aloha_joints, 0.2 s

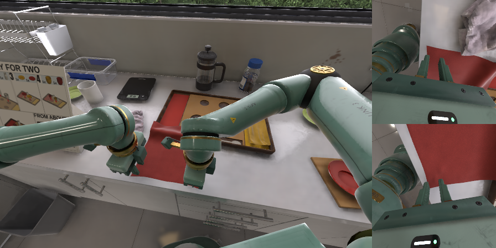R joints 97 27 -99 133 -131 102 10, 319 -78 35, 0 0 -100, 91 -42 0, 24. L joints 86 32 -86 122 115 -114 12, 390 97 34, 0 0 -100, 91 -42 0, 24. Torso joints 272. Base. Head -12 48. Camera 170 -17 456, 65 -14 -74, -21 -98 0
[1.496, 0.565, -1.500, 2.128, 2.007, -1.991, 0.201, 0.22, 1.686, 0.478, -1.736, 2.324, -2.293, 1.772, 0.172, 0.22, 0.272, 0.000, 0.000, 0.000, -0.210, 0.838]

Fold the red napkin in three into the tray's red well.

[1.466, 0.565, -1.506, 2.122, 1.967, -1.980, 0.189, 0.22, 1.663, 0.477, -1.761, 2.313, -2.324, 1.752, 0.178, 0.22, 0.272, 0.000, 0.000, 0.000, -0.207, 0.838]
